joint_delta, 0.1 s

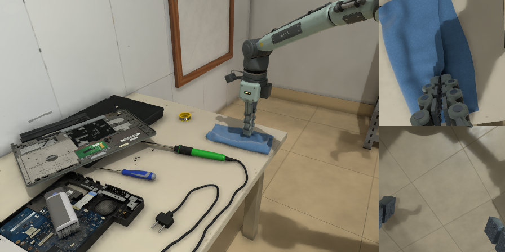R joints 99 5 -85 75 -82 98 -108, 548 90 189, 0 0 -100, 0 100 0, 116. L joints -48 116 13 68 122 -62 -147, 511 634 35, 3 3 -100, 75 -66 0, 1. Torso joints 19. Camera -154 906 465, 85 -12 -50, -17 -98 -5

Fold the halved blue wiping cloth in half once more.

L486514510487514491513499
